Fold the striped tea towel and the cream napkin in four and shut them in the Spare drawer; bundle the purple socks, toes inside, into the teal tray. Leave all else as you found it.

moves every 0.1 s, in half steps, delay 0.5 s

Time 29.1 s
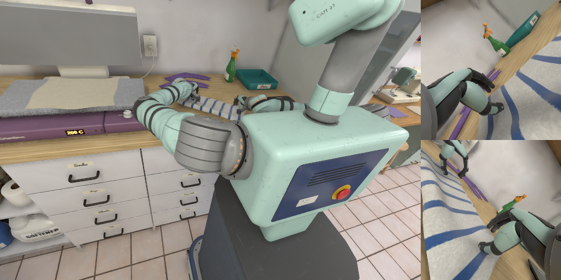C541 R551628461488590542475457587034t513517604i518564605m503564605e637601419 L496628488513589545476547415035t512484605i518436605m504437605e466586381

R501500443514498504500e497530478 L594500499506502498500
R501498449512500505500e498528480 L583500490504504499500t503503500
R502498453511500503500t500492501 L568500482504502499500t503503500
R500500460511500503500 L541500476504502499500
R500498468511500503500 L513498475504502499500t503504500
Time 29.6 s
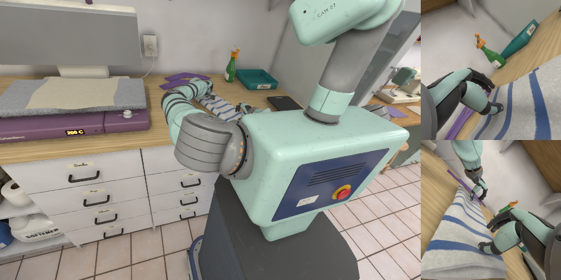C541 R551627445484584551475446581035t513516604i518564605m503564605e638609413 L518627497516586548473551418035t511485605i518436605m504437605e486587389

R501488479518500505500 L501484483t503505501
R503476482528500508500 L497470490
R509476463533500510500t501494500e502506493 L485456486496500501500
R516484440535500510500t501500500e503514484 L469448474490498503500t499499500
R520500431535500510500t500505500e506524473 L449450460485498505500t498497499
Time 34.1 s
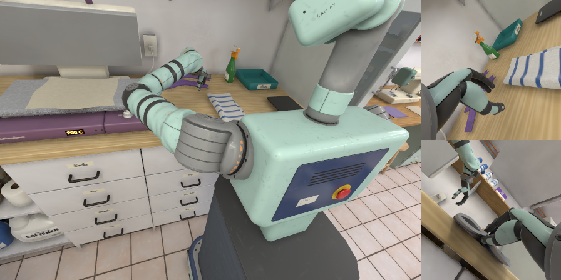C541 R554629423471531591491405530004t512529606i518546606m503544607e638621402 L501604467505598517471518406036t513485605i518436605m504437605e455577375

R475434579469496489500i497473485e489440552 L499496498
R473444580470496491500e488438548
R476460575469496489500e486440542
R480472569467498490500e484442537
R482480567465498488500e483444533
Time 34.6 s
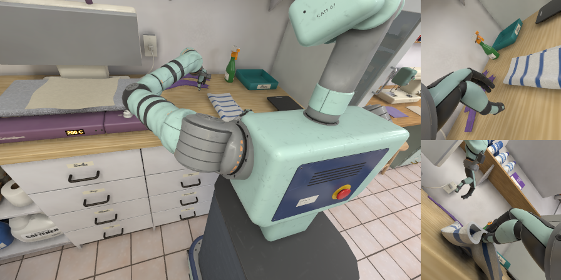C541 R550617436475559577481419556000t512532606i518545606m504544606e637611412 L501604467505598517471518406036t513485605i518436605m504437605e455577375

R480486567467498488500e478444530
R480492569467498488500
R478496570465498488500
R480500569465498488500
R480506567469498489500
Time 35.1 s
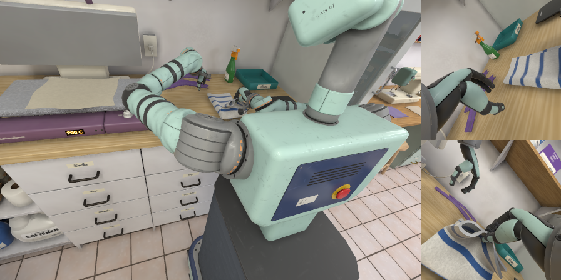C541 R543608456481582554472443577000t512532606i518544606m504544606e633595423 L501604468505598517471518406036t513485605i518436605m504437605e455577375

R480512567474498491500
R480520569477498493500
R482530569483498493500
R482538567487500494500
R481542565487500494500
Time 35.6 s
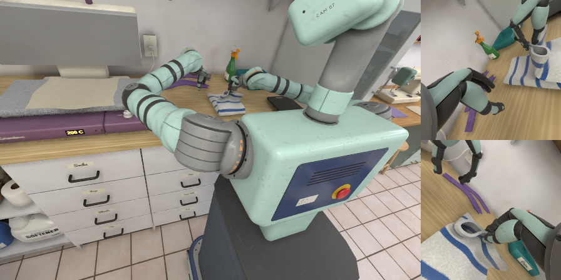C541 R537609474490596525464473590000t512532606i518544606m504543605e623583429 L501604468505598517471518406036t513485605i518436605m504437605e455577375

R485540557488500495500
R490534547492500496500
R495524531496500495500
hold
hold
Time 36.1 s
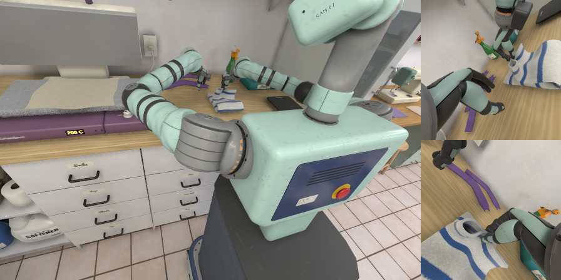C541 R531618492496600507461493592000t512532606i518544606m504543605e606579429 L501604468505598517471518406036t513485605i518436605m504437605e455577375

hold
hold
hold
hold
R505498496
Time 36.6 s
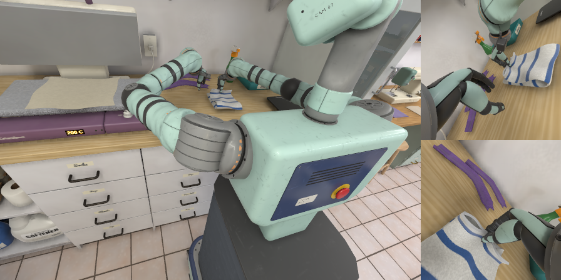C541 R529623499499600502461498592000t512532606i518544606m504543605e594578427 L501604467505598517471518406036t513485605i518436605m504437605e455577375

hold
hold
hold
R502496499505500503500t505538480i497478488m500489494
R499494504510500505500t502517492i499496497m500503498
R500494506510502505500t500490499i499516500m499518501
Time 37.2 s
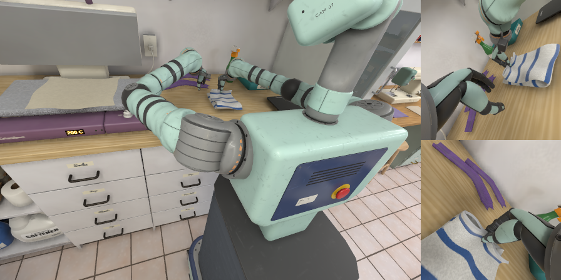C541 R529624499499600502461498592000t512532606i518544606m504543605e594578427 L501604467505598517471518406036t513485605i518436605m504437605e455577375

R499494504508500504500t499478499i500522500m498519500
R499494503505500503500t500475498i499522498m498518499
R501492502505500503500t500483499i499514499m499512499
R500480500508492504500t500494499i499505499m499506500
R503470497507484502500i500500501
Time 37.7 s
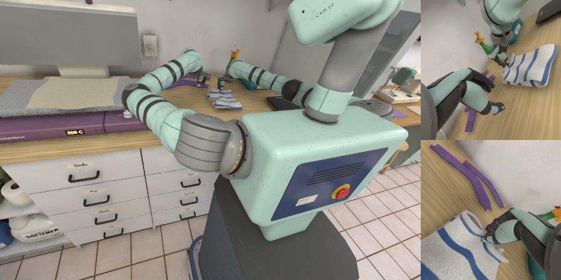C541 R529623501497600507462492592004t512532605i519548606m505549605e596579427 L501604468505598517471518406036t513485605i518436605m504437605e455577375

R508466485503478501500t500501500i500499500
R513470469497474499500i500499500e541492510
R521482449489474493500
R523496436484474490500
R522508436484474490500
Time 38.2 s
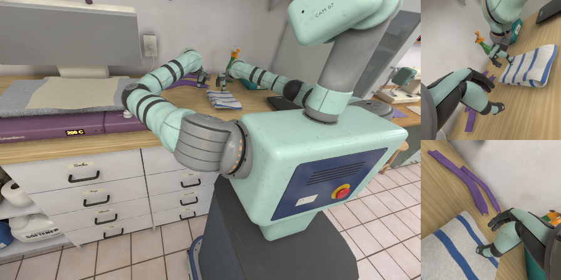C541 R528620502494599513457486589046t512510604i517569605m503568605e599579428 L501604468505598517471518406036t513485605i518436605m504437605e455577375

R518516446487474492500
R513524462492478494500
R508530479495482497500
R503532489
R503532495498496501500
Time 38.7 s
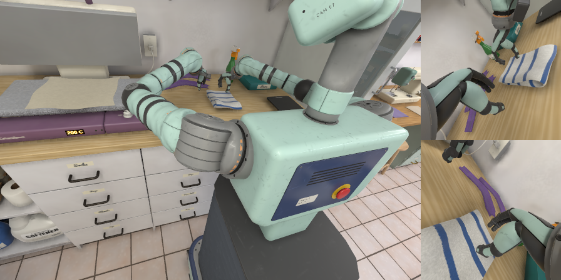C541 R533617489497600504436495577045t512511604i517568605m503568605e612579430 L501604467505598517471518406036t513485605i518436605m504437605e455577375

R501526497
R503518495
R512508484
R520502470
R531502459m501499500
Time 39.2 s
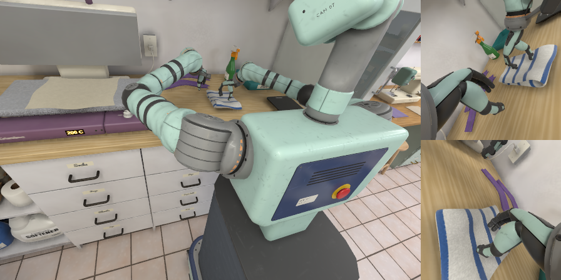C541 R535626484500600499426500567045t512511604i517568605m503568605e615583429 L501604468505598517471518406036t513485605i518436605m504437605e455577375

R538502450i500499500
R544502442m501498500
R549502436t501499501
R551502431i501498501
R553502428t501498501
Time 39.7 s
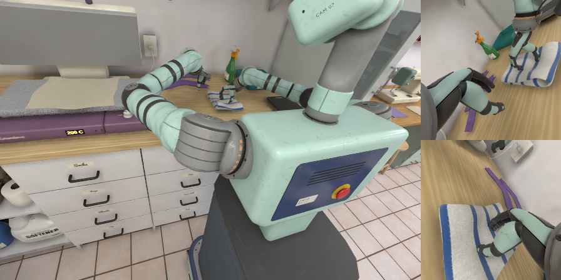C541 R538628479499600500426499567044t512512604i517569605m503569605e621586428 L501604467505598517471518406036t513485605i518436605m504437605e455577375

R554502426i500498500e565492481
R554502426t501497500m500498500
R553502428
R550502433
R546502439t500497500
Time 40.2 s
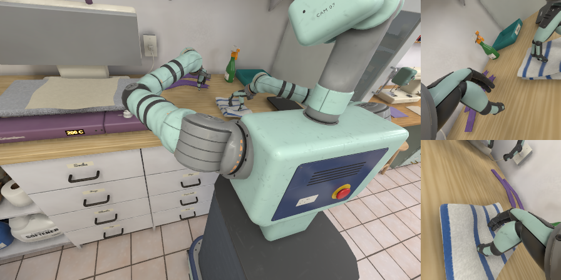C541 R551628463499600501426499567043t513513605i518568606m504568605e640587424 L501604467505598517471518406036t513485605i518436605m504437605e455577375

R539502445
R533502454m499498499
R526498464
R514484479t500497499
R506466492m500499500 L501496496
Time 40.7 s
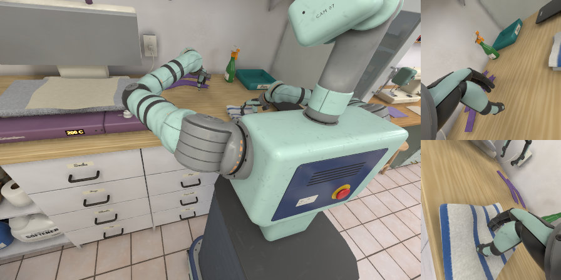C541 R565628445499600500426499567044t513511605i518567605m504568605e656584417 L501604467505598517471518406036t513485605i518436605m504437605e455577375

R501450497503500501500t500499499m500501500 L496488482500496500500
R497438503505502503500t500501500i500501500 L490478468500492500500
R485426519506506506500t500502501m500502501 L488470456502488499500
R474420538509508508500 L485464446502486499500
R466420551509510510500 L484462442501484497500
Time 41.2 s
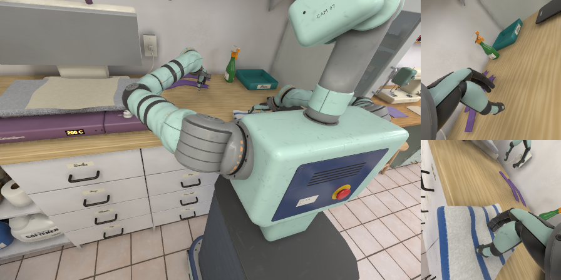C541 R570625438499600500426500567045t513509604i518567605m503566605e662581414 L501604467505598517471518406036t513485605i518436605m504437605e455577375

R461424557509514510500t500501500 L484462444499484498500
R460426559511514509500 L484462444500484500500
R464428558511512509500 L485464446500484500500
R469438548509512508500 L489468451500486500500
R477450535508510506500 L492474461500490500500
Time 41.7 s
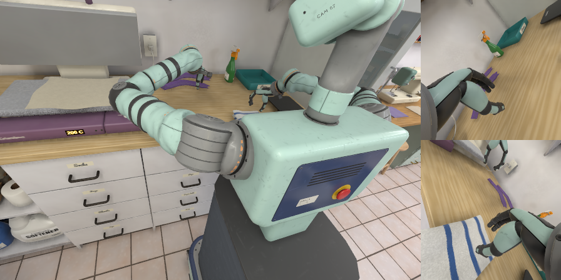C541 R565606446493600506430491571045t513510605i518567605m503568606e658572419 L498597456503598519482520404036t513485605i518436605m504437605e447573367

R487472519 L495484478
R497490505
hold
hold
L501496497
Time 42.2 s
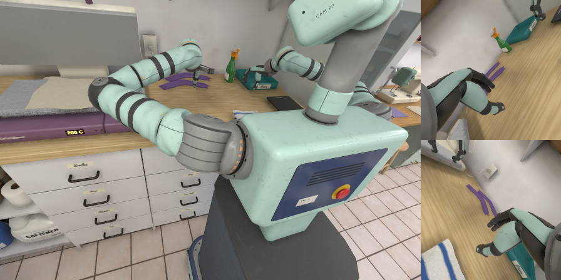C541 R556589460488598515440481578044t513511605i518567605m503568606e647567425 L494588443501598521495521402036t513485605i518436605m504437605e440566359

hold
R499496496
R497496499
hold
hold
hold
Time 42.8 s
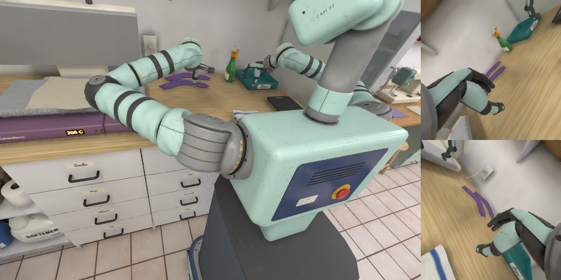C541 R555588461487598516440480578044t513511605i518567605m503568606e647567425 L494588442501598520495520402036t513485605i518436605m504437605e440566359

B500502500
B500507500
B499513500
B499520500
B498528500
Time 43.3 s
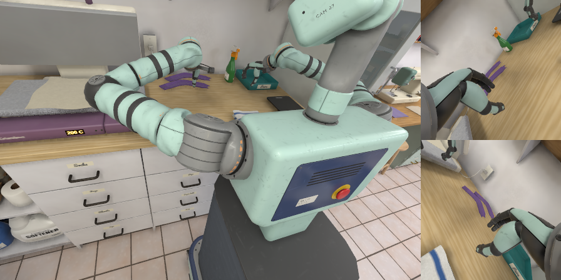C541 R555588461487598516440480578044t513511605i518567605m503568606e646567426 L494588442501598520495520402036t513485605i518436605m504437605e440566359

B498535499
B498541499
B497547500
B497552500
B497556499
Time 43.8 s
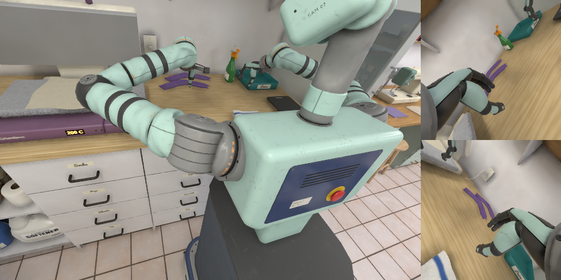C541 R547588459487598516440480578044t513511605i518567605m503568606e638567422 L486588439501598520495520402036t513485605i518436605m504437605e432566356

B496560499
B496564499
B497567499
B496570499
B496571499
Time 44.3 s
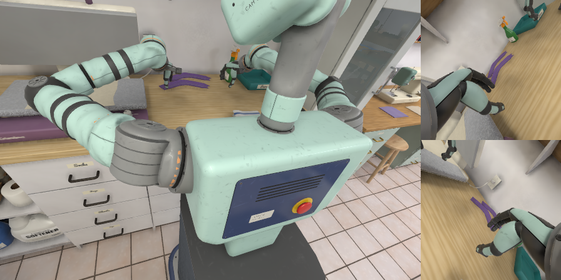C541 R522588449487598516441480578044t513511605i518567605m503568606e613567413 L461588430501598520495520402036t513485605i518436605m504437605e407566346

B496572499
B496571500
B496570500
B496569499
B496566499
